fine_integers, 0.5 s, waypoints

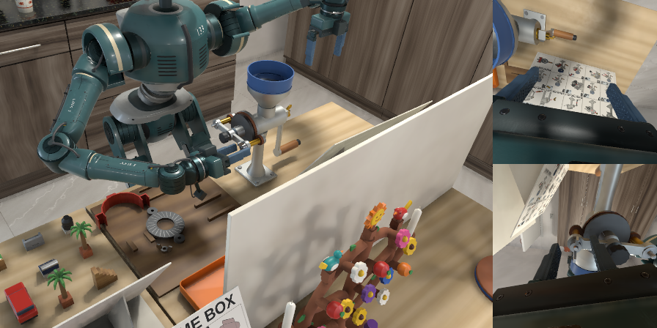R 475 -61 971, 0 100 0, -94 0 -34, 48. L 440 264 1150, 0 0 -100, 0 100 0, 110. Base. Camera 1192 -697 1682, -58 54 -62, 64 77 7
47497,-6051,97139,-13572,9521,9442,4765,44029,26447,114996,-28,31414,-9,11000,0,0,0

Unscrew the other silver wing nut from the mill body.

47453,-6091,97143,-13584,9513,9431,16,44026,26453,114995,-29,31415,-11,11000,-5,5,0
